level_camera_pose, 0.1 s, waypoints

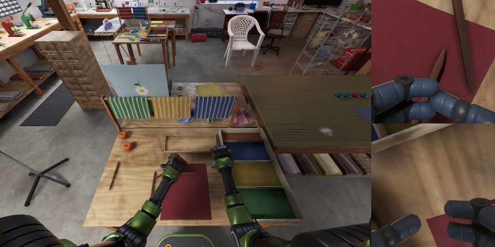R 188 865 444, -1 100 0, -23 0 -97, 22, tips 0 -20 130, 12 19 131, -12 19 131. L -58 879 396, 0 100 1, -26 0 97, 0, tips 0 6 128, 12 -4 130, -12 -3 130. Base. Head 0 48. Camera 941, 0 74 67, 100 0 0
R547716361499600500477500403022t500500500i500500500m500500500 L486720349500600501474500597000t500500500i500500500m500500500 B500500500 E500500

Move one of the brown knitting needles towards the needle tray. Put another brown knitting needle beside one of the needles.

Ri500499500 L477719351499600500457499590000t500499499i500501500m500501500 E499500
